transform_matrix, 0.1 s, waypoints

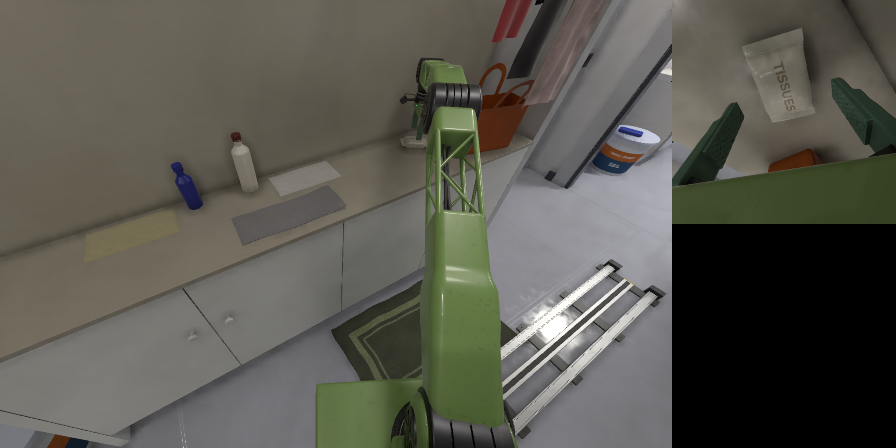R 1141 -228 72, 0 -1 -100, 100 -7 0, 104. Base. Camera 21 190 647, 70 -4 -72, -5 -100 0
matrix: 0.069 0.998 0.000 1.141 0.998 -0.069 -0.006 -0.228 -0.006 0.000 -1.000 0.072; gripper: 0.104
base: 0.000 0.000 0.000

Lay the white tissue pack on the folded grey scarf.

matrix: 0.074 0.997 0.004 1.142 0.997 -0.074 0.000 -0.228 0.001 0.004 -1.000 0.054
